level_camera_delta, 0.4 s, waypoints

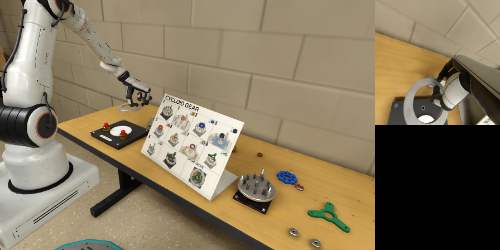R -245 440 1122, 1 100 1, 89 -1 46, 4, tips 25 48 154, 26 84 155, 9 64 89, -14 61 79, -31 59 72. Base. Camera 565, 2 43 90, 100 -5 0

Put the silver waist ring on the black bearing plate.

R481514422498508501496t502516492i503487493m500500500r500500500l501500500
